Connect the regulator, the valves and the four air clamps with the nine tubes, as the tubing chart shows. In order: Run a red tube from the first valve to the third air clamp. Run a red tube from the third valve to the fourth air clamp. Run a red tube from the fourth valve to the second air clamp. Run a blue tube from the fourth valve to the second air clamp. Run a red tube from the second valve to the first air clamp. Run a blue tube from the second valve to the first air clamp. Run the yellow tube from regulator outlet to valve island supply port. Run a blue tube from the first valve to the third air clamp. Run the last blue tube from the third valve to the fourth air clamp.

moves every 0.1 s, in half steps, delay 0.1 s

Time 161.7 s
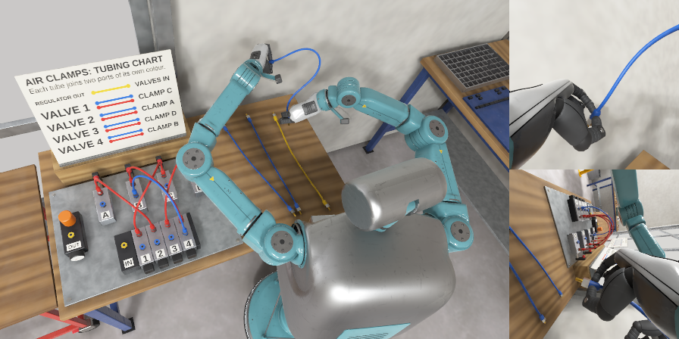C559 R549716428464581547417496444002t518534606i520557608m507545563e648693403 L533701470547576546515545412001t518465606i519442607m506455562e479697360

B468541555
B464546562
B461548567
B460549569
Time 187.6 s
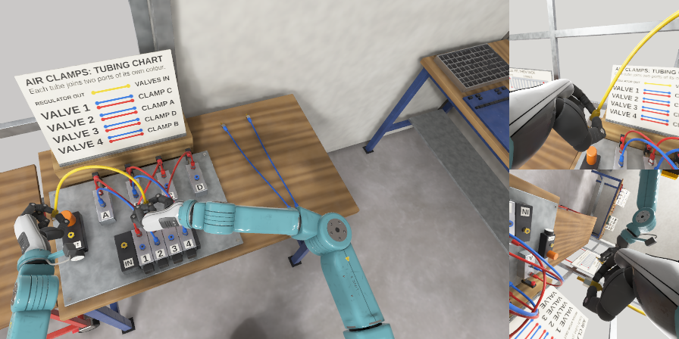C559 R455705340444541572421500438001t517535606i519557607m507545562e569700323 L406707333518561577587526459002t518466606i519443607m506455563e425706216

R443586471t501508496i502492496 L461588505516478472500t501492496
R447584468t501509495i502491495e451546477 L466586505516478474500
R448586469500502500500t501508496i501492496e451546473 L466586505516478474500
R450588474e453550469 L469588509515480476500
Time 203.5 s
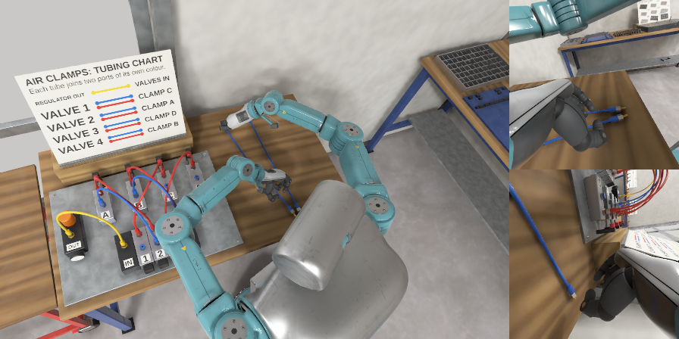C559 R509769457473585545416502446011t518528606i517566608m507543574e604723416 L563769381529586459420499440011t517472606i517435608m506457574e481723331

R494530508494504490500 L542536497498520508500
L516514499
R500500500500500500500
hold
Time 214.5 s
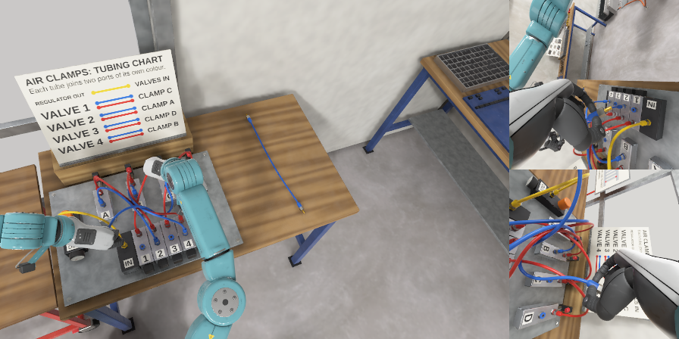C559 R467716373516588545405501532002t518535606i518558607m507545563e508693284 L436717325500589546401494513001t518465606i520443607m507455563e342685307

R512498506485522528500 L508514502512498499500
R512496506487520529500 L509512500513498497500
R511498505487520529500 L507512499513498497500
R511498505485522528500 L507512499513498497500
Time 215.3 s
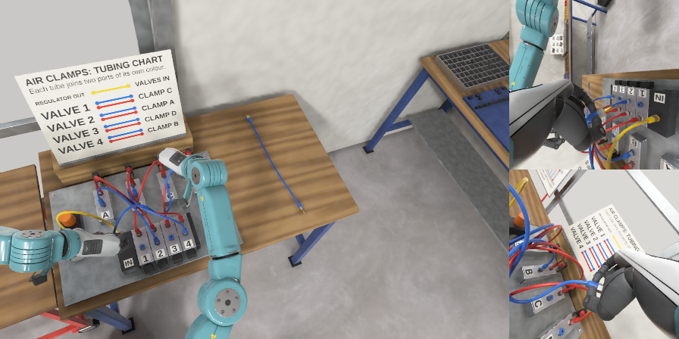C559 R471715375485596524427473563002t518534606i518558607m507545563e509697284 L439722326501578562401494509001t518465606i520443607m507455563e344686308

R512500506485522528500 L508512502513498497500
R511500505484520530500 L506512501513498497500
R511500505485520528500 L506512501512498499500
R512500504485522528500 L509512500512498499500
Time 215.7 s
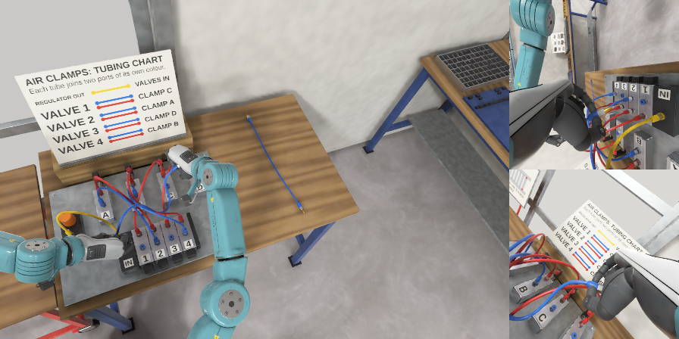C559 R473715376468593517445467577002t518534606i518558607m507545563e511699283 L441724327501572569400495507001t518465607i520443607m507455563e345688309

R512498504487522529500 L509512500513498497500
R513500505487520529500 L506514501513498497500
R512500504485520528500 L506514501513500497500t502490495i500508495
R512500504485520528500 L508512502512500499500e510502503
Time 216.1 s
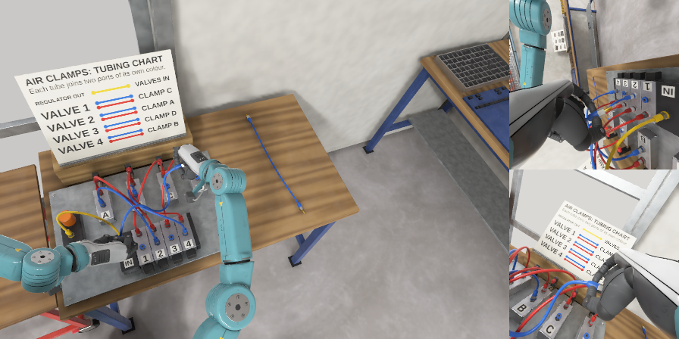C559 R475715377452586514465466587002t518534606i518558607m507545563e514702282 L442727327502566575400496506001t519465606i519443607m507455563e347690310

R510500503488518528500 L508510502510498498500
R505500503490516524500e523484485 L506508501510498498500
R505502503489516521500e526454480 L504512500510498498500
R512500504487520525500t501508496i502491494e523444478 L504512500510498498500
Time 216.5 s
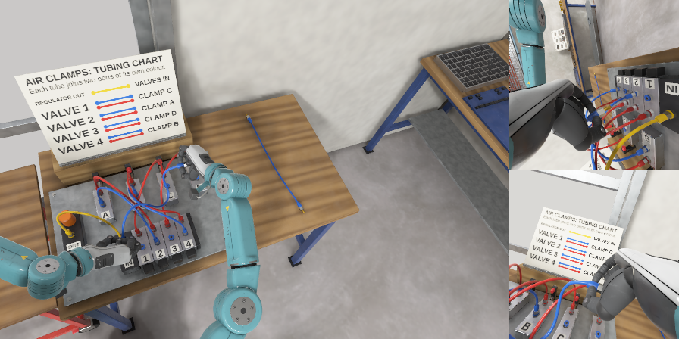C559 R475715377440579514479468593002t518534607i519558607m507545563e519699279 L443729327501561579400497504001t519465606i519443607m507455563e350691310

R514502503485522528500t501508497i502492495e517454480 L508512502512500499500
R514504503484522530500e512464486 L508512502513500497500
R511506501484520530500e509472487 L506514501513498497500
R508504502485520528500e507474486 L506512501513498497500
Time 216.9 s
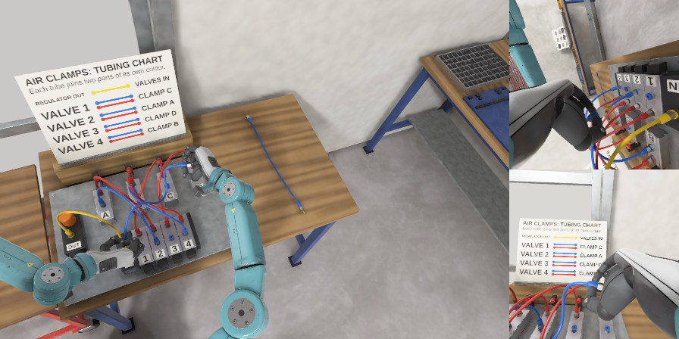C559 R477715378427566516500477597002t518534607i519558607m507545563e522691275 L445731328501554584400498503001t519465606i519443607m507455563e352694311

R508502502487522529500e507476490 L508512502513498497500
R506506501485522528500e507482490 L508514502512498499500
R508506502485520528500 L508514502512498499500
R506504501485520528500 L506512501513498497500
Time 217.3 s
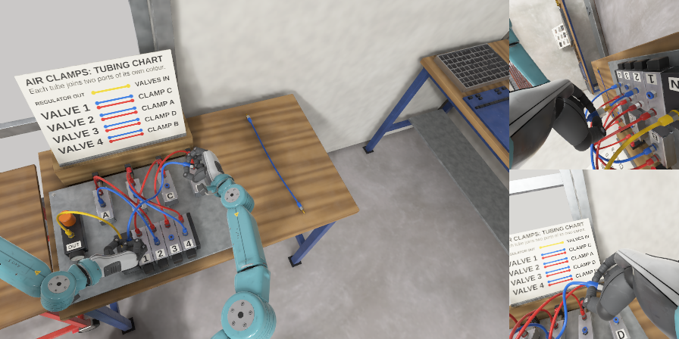C559 R479715378417552522519489598002t518534607i519558607m507545563e523687273 L447734328501546589400499502001t519465606i519443607m507455563e356697312

R506514501486518527500 L505514503511498497500
R505538503490514520500 L504520505507500499500
R507564504495508511500 L505528507504500500500
R503584504498504504500e507550508 L503530511
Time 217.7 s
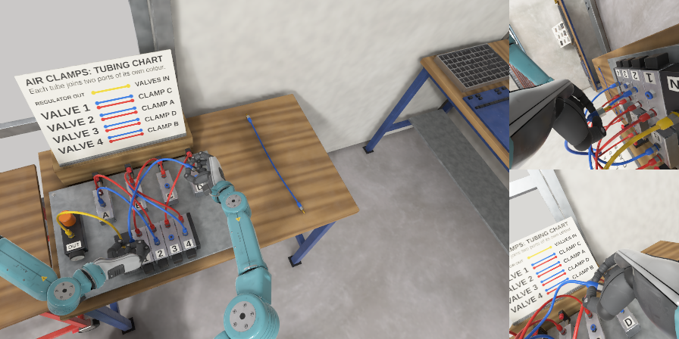C559 R480725379413541528530500595002t518534607i519558607m507545563e525690273 L448738330501541591400500501001t519465606i519443607m507455563e358701313

R494594504e501558512 L501534512
R485598503 L499534511
R474592507 L499534511
R461574514 L499532511e500516500
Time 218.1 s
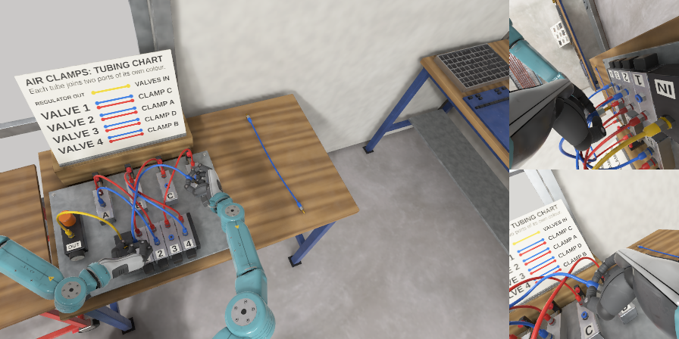C559 R477742380413541528531500595002t518535607i519558607m507545563e524703276 L448745332501541591400500501001t519465606i519443607m507455563e358706313

R446554517 L499534511e500516500
R436540519 L499532511e498520499
R435536521 L500530509e498520499
R433534522 L500530509e498518499
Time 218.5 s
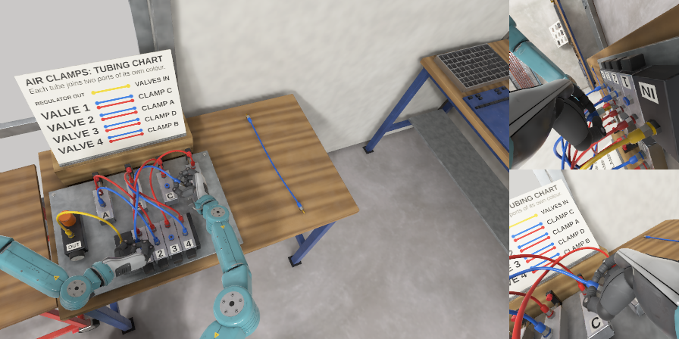C559 R465752384413541528530500595002t518535607i519558607m507545563e516712281 L448751334501541591400500501001t519465606i519443607m507455563e357710313

R443528518t502508496i501491495 L500526509e500514500
R468514510 L500514504
Ri501492495
hold
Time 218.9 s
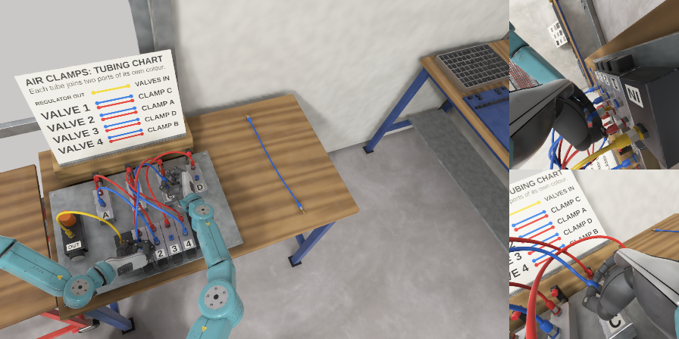C559 R457756387413541528531500595002t519535606i519558607m507545563e509716284 L448755335501541591400500501001t519465606i519443607m507455563e358712313

hold
hold
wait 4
R499502502501500512500 L500502500502500501500
R499504502500500522500 L500504500504500502500
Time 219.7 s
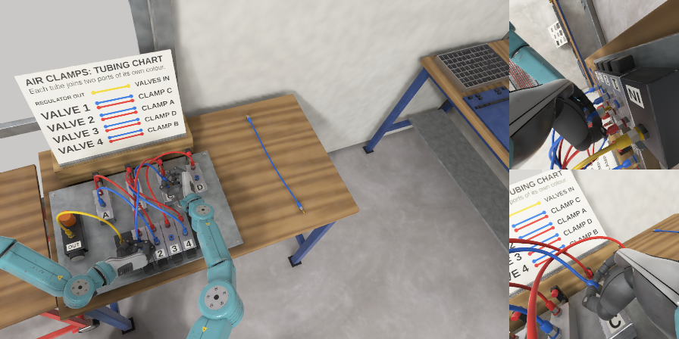C559 R457756387412538528531501595002t519535606i519558607m507545563e509717284 L448755335501540592400500501001t519465606i519443607m507455563e358712313

R498508499498500526500t500508496i501491495 L501506498503500504500
R498508499501500525500t500507497i501492496 L501504498503500504500
R497508501501500525500 L500504500503500504500
R497508501499500524500 L502504501504500502500
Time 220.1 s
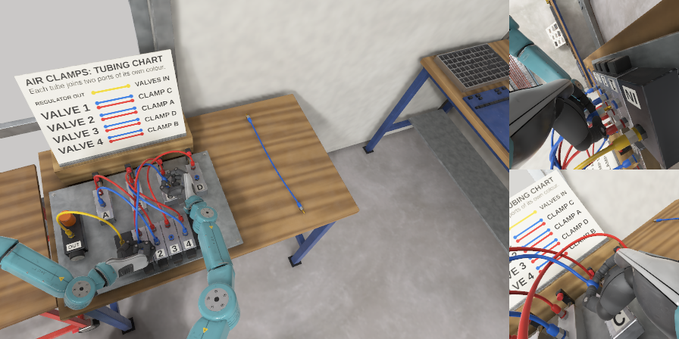C559 R457757387407524528530506595002t519535606i518558607m507545563e507725283 L448756335500539592400498501001t519465606i519443607m507455563e359712313

R496508500499500515500 L502508501
R498512499 L501512498
R500514500 L501512498
R500512500 L500512500
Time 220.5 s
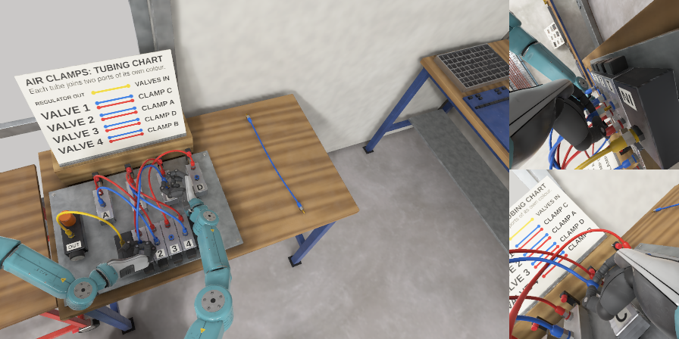C559 R457759387405515528529509595002t519535606i518558607m507545563e505728283 L448758335499537593400497501001t519465606i519443607m507455563e359714313

R500508500
Rt500508496i502491495 L498506499499500502500t501490495i502509495
Lt501488494i502511494
Rt500511495i502489494 Lt501486493i503513493
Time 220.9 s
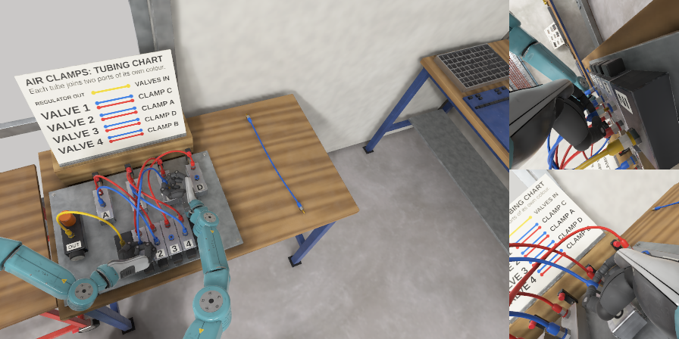C559 R457760387405515528529509595002t519535606i519557607m507545563e504729283 L448758335499537593400497501001t518465606i518443607m507455563e360714313

Rt500513493i502488492 Lt501484491i503515491
Rt501514493i503487492 Lt502481489i504517489
R502502501 L497506501t502481488i504518488
R504504502t501516492i501485490
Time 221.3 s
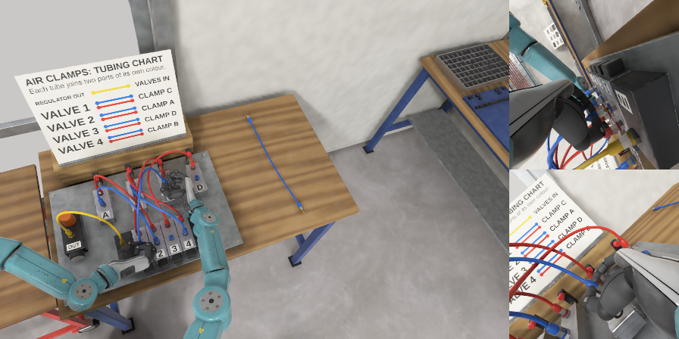C559 R457760387405515528530509595001t519535606i519557607m507545563e505729283 L448758335499537593400497501001t518464606i518442607m507455563e360714313

R504506502t502517491i504484489 L496508503
R504506500t501515492i503486490 L496510500
R502508501t502517491i504484489 L496514500
R500512500t502518490i504483488 L496516500
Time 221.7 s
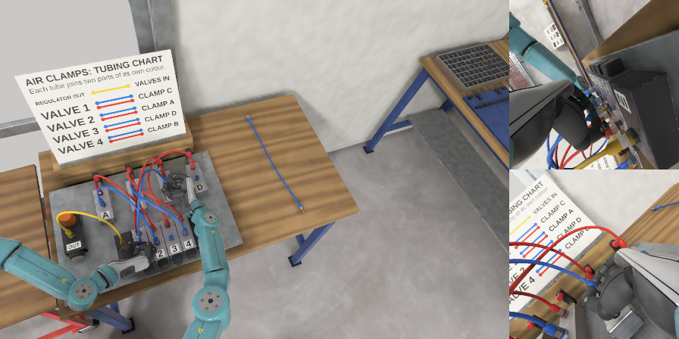C559 R458761387405515528530509595001t519535606i519557607m507545563e504729283 L448759335500537593400497501000t518464606i518442607m507455563e359715313

R498512499 L496516500
R497514501t501518490 L496520500
R499518502 L496524503
R499522502 L495526502
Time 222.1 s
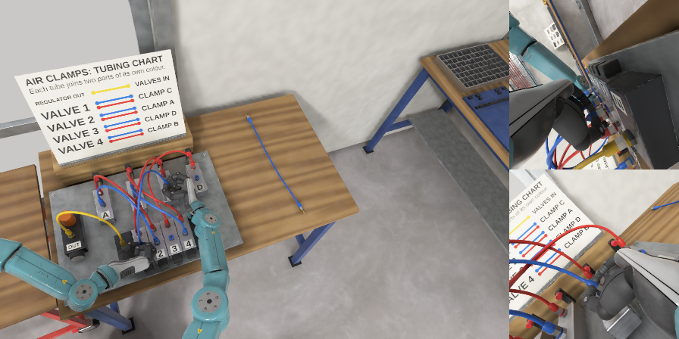C559 R458761386405515528529509595001t520535606i519557607m507545563e502730283 L448760335500537593400497501000t518464606i518442607m507455563e359716313

hold
hold
R500518500
hold
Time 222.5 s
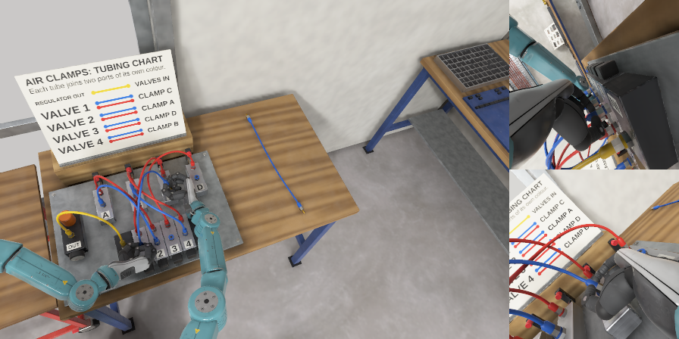C559 R458762387405515528529509595001t520535606i519557607m507545563e502731283 L448761335500536593400498501000t518464605i518442607m507455563e359717313

hold
R500512500 L497512501
R499506502 L497506501
R499500502 L497498501
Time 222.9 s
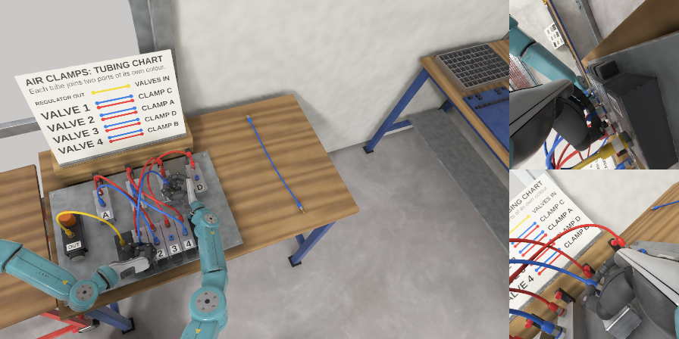C559 R458762387405516528529509595001t520535606i519557607m507545563e503730283 L448761335500537593400497501000t518464606i518442607m507455563e359717313

R499496502 L500494500
R499496502 L500494500
hold
L498494499
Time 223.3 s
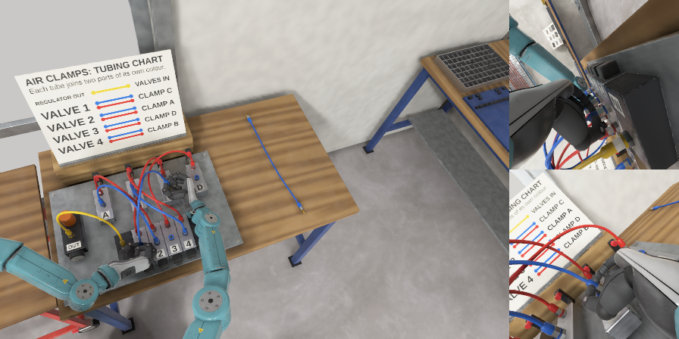C559 R458761387405516528530509595001t519535606i519557607m507545563e504729283 L448761335499538593400496501000t519464606i519442608m507455563e359716313

hold
hold
R498494499 L500498500
R498486499
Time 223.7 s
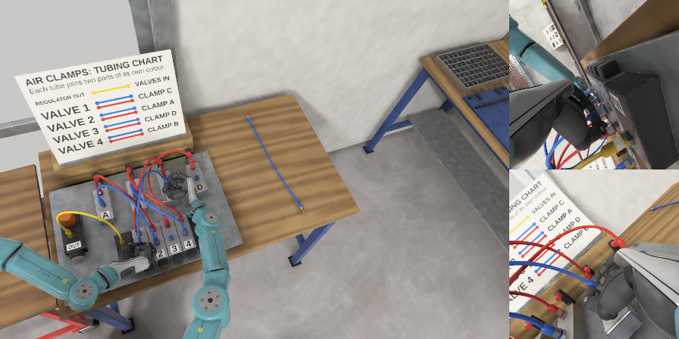C559 R458761387405516528529509595001t519535606i519557607m507545563e504729283 L448760335499537593400496501000t519464606i519442608m507455563e359716313

R500482500t500516492i504484489 L498500499
R502482501t499512494i503487491m500500499 L498502499e500494500
R502482501t499507497i502491494 Lt501482490i504519487
R500484500t499506497i502492494 L498504499
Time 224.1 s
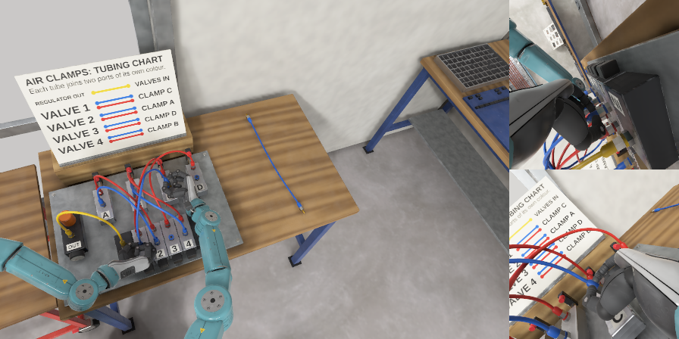C559 R458757387405515528529509595001t518535606i519557607m507545562e506727283 L448760335499537593400497501000t519464606i518442608m507455563e360715313

hold
Rt500507497i502492495m500500501
hold
hold
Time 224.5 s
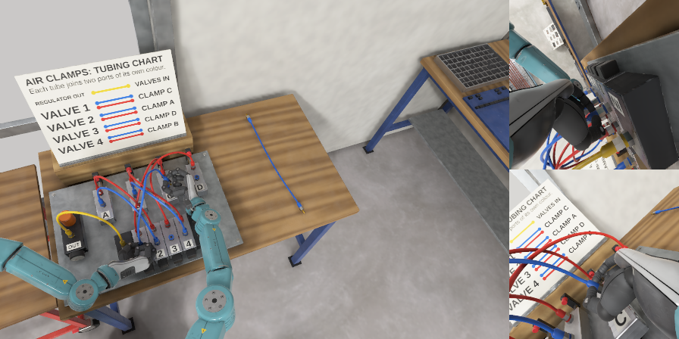C559 R458756387405515528529509595002t517534606i520557607m507545562e506726283 L448761335499537593400497501000t518464606i518442608m507455563e360716313

R492504503
R485508503
R480512503
R480512503
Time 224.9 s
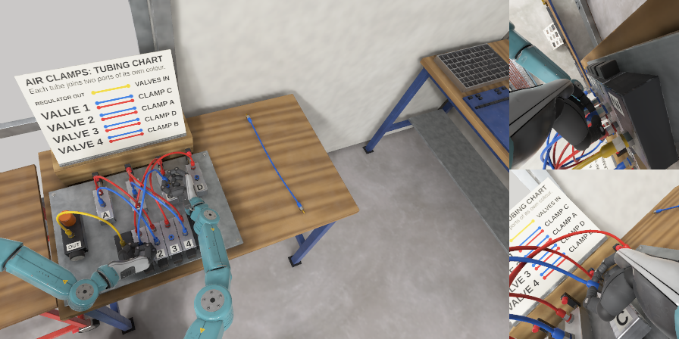C559 R456757387405515528529509595002t517534606i520557607m507545563e504727283 L448761335499537593400497501000t518464606i518442608m507455563e360716313

R486512502
R495512502
R500514500
R500514500
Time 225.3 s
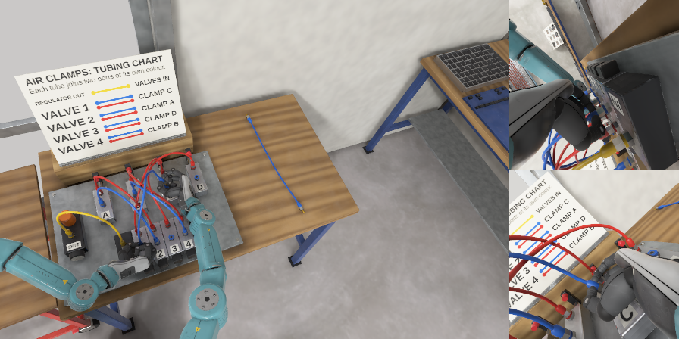C559 R454759388405515528529509595002t517534606i520557607m507545563e501729284 L448761335499537593400497501000t518464606i518442608m507455563e360716313

R500512500t501510496i500491494
Rt501512495i501489493
Rt502514493i502487492
Rt502516492i503486491 Lt501483490i504519485
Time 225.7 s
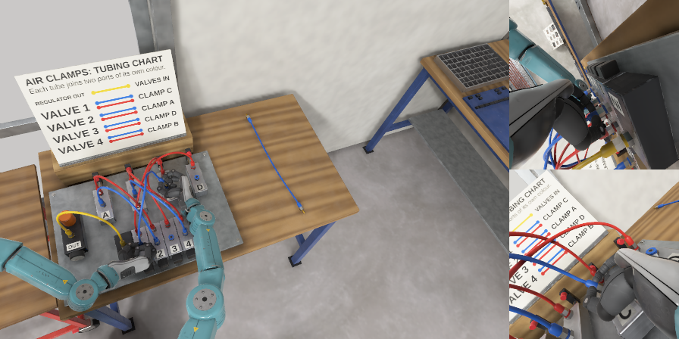C559 R454760388405515528529509595002t518535606i519557607m507545563e500729284 L448761335499537593400497501000t518464606i518442608m507455563e360716313

Rt502518491i504484489
R503506499t502518490i504483488
R505506498
R508506497
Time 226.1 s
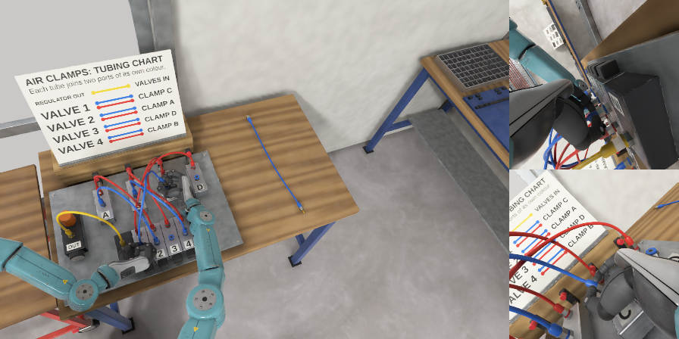C559 R454760388405515528529509595001t518535606i519557607m507545563e501729284 L448761335499537593400497501000t518464606i519442608m507455563e360716313

R511508497
R513508497
R515510497
R516510495
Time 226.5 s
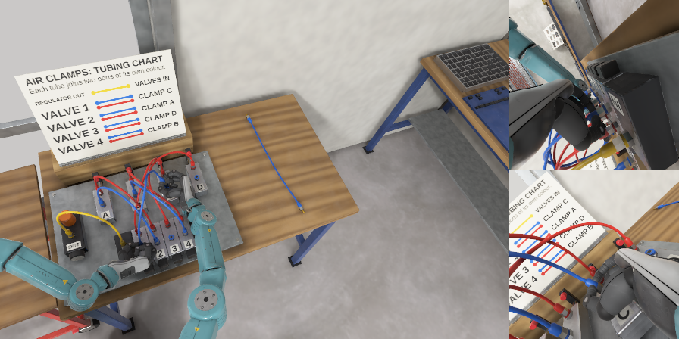C559 R455760387405515527529509595001t518535606i519557607m507545563e502729284 L448761335499537593400497501000t518464606i519442608m507455563e360716313

R516510495
R515512497
R511516497
R508520497
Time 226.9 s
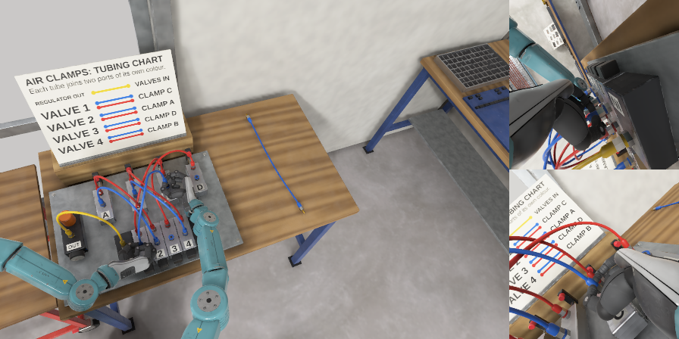C559 R457760387405515528529509595000t518536605i518558608m507545563e503730283 L448761335499537593400497501000t518464606i519442608m507455563e360716313

R505520498
R504524497
R504528497
R505530498t502517490i504483488
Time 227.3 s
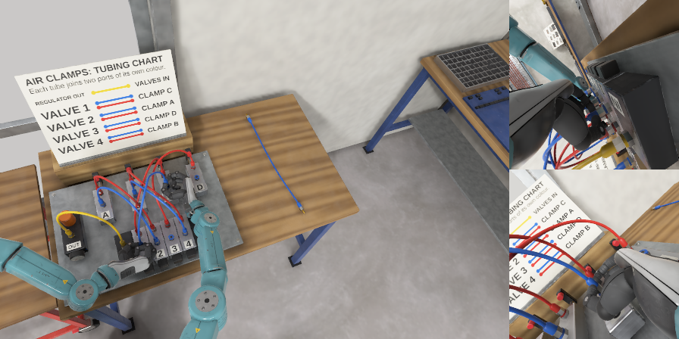C559 R457761387405514528529508595000t518536605i519558608m507545563e501730283 L448761335499537593400497500000t518464606i519442608m507455563e360716313

hold
R505530496
hold
hold
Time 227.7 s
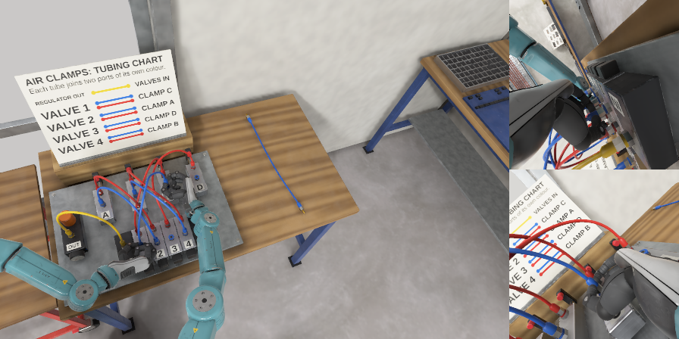C559 R457761387405514528529508595000t519536605i519558607m507545563e501731283 L448761335499537593400497500000t518464606i519442608m507455563e360716313

R506524496
R505518498
R505512498
R505508498
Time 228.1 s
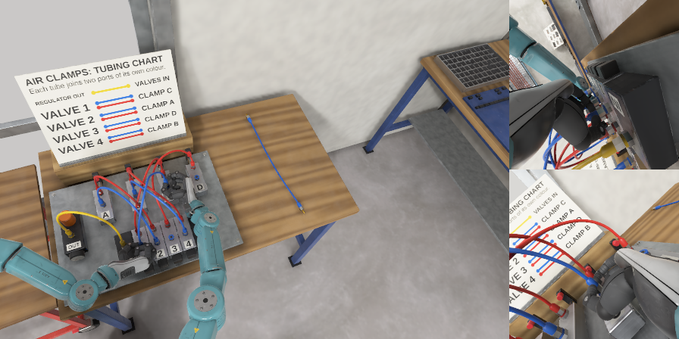C559 R457761387405515528529508595000t519536605i518558607m507545563e502730283 L448761335499537593400497500000t518464606i519442608m507455563e360716313

R505502498
R507496499
hold
hold
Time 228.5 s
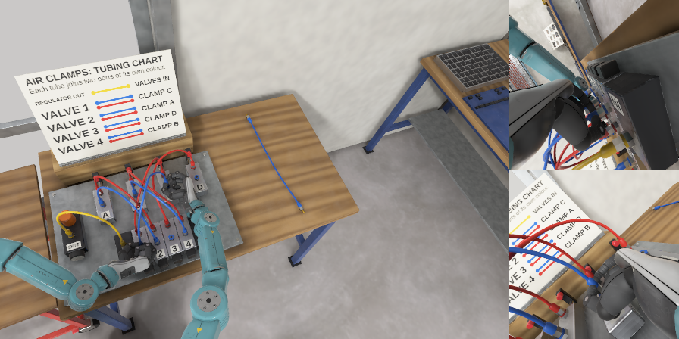C559 R457761387405515528529509595000t518536605i518558608m507545563e503729283 L448761335499537593400497501000t518464606i519442608m507455563e360716313

R502490501 L498502499
R502482501
R502476501 L498500499
R503482499
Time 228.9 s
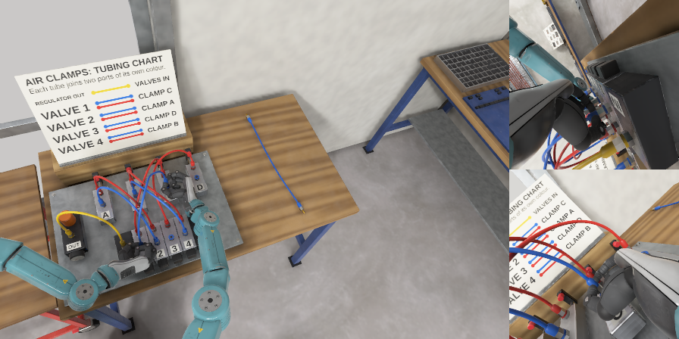C559 R457758387405515528529509595000t518536605i518558608m507545563e505728283 L448761335499537593400497501000t518464606i519442608m507455563e360716313

R498490499t502514493i503486491
Rt501510495i502489493m500500499 Lt501483491
Rt501506497i502492495
hold
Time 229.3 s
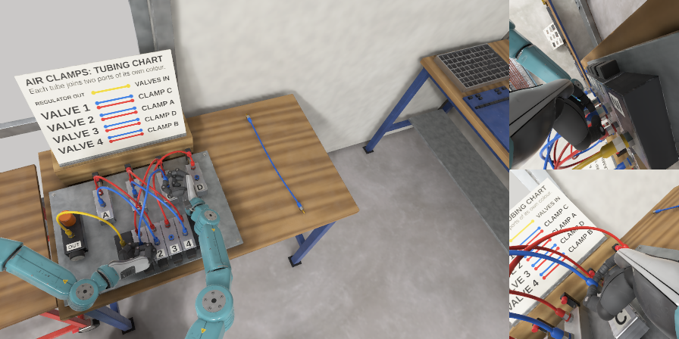C559 R457756387405515528530509595001t518536605i518558608m507545562e506727283 L448761335499537593400497501000t518464606i519442608m507455563e360715313

hold
hold
hold
R498502499
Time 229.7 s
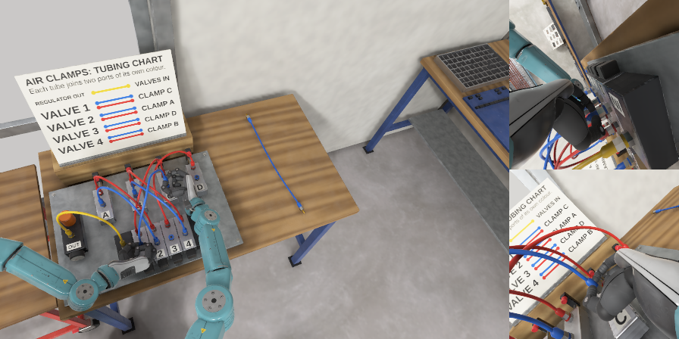C559 R457756387405515528529509595001t518535605i519558608m507545562e506727283 L448761335499537593400497501000t518464606i519442608m507455563e360716313

hold
Li504520484
hold
hold
R499504502507500499500
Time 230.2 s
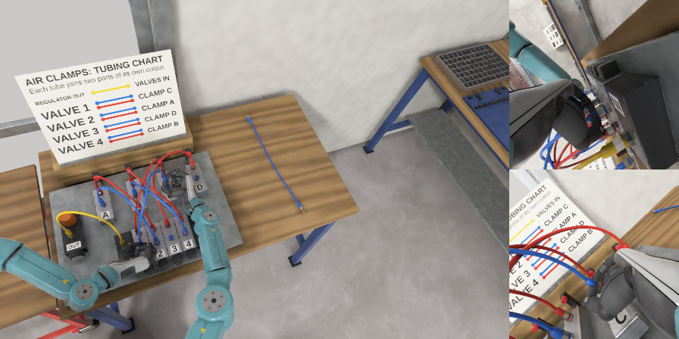C559 R457757387405515528529509595001t518535605i519558608m507545562e506727283 L448761335499537593400497501000t518464606i519442608m507455563e360716313

R499508502514500498500
R500512500
R500512500
R500512500
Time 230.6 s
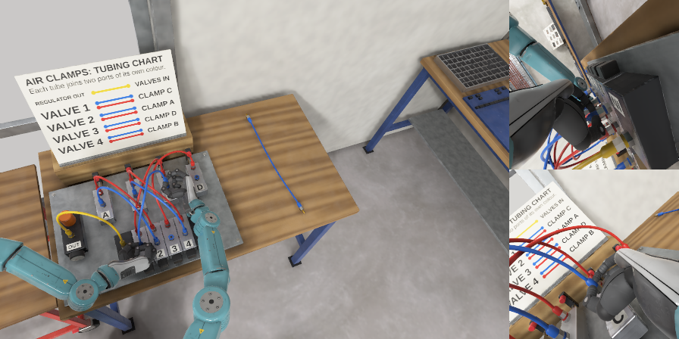C559 R457759387405514529529503596001t518535605i519558608m507545562e503731283 L448761335499537593400497501000t518464606i519442608m507455563e360716313

R500512500
R500512500501500498500t501509496m500500501
Rt501511494i501490494
Rt501513493i502488493
